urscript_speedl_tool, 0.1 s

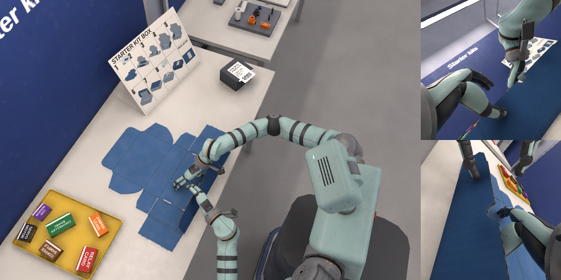R -72 1340 596, -2 100 0, -89 -2 -46, 81, tips 13 -31 89, 18 110 90, 4 111 91. L -60 1254 514, -52 62 59, 41 79 -46, 53, tips 13 -5 105, 18 -70 105, 4 -71 105. Base. Camera 2137, 0 86 51, 100 0 0

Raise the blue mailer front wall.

speedl(in_tool([0.000, 0.000, 0.000, 0.00, 0.00, 0.00]), a=5) # right
rq_move(0) # right
set_thumb([0.000, 0.000, 0.000]) # right
set_index([0.000, 0.000, 0.000]) # right
set_middle([0.000, 0.000, 0.000]) # right
speedl(in_tool([-0.005, -0.004, 0.012, 0.00, 0.00, 0.00]), a=5) # left
rq_move(136) # left
set_thumb([0.001, -0.013, -0.001]) # left
set_index([0.000, 0.000, 0.000]) # left
set_middle([0.000, 0.000, 0.000]) # left
set_base([0.000, 0.000, 0.00])
